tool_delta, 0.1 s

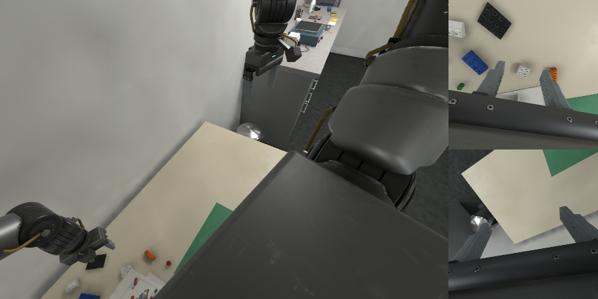R 105 297 481, 0 100 0, -69 0 -73, 110. L -425 706 132, 1 100 0, 82 -1 57, 57. Base. Head -47 50. Camera 847, 0 76 65, 100 0 0

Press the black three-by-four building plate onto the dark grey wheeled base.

R500499500 L516468541501501446500
